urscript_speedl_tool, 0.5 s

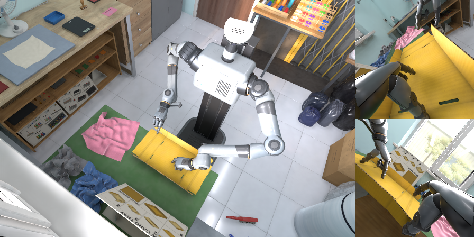R -24 1214 693, -19 87 -46, -34 -50 -80, 52, tips 17 0 124, 28 93 125, 6 44 75, -13 40 67. L 121 1260 458, 0 100 -1, 96 0 -27, 71, tips 17 13 122, 29 -106 123, 6 -44 75, -13 -40 67. Base. Camera 1274, 7 84 53, 100 -8 0

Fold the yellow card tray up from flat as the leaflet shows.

speedl(in_tool([0.066, 0.165, 0.047, 0.00, 0.00, -0.01]), a=5) # right
rq_move(116) # right
set_thumb([0.000, 0.000, 0.000]) # right
set_index([0.000, 0.000, 0.000]) # right
set_middle([0.000, 0.000, 0.000]) # right
set_ring([0.000, 0.000, 0.000]) # right
speedl(in_tool([0.000, 0.000, 0.000, 0.00, 0.00, 0.00]), a=5) # left
rq_move(105) # left
set_thumb([0.000, 0.000, 0.000]) # left
set_index([0.000, 0.000, 0.000]) # left
set_middle([0.000, 0.000, 0.000]) # left
set_ring([0.000, 0.000, 0.000]) # left
set_base([-0.001, 0.000, 0.001])
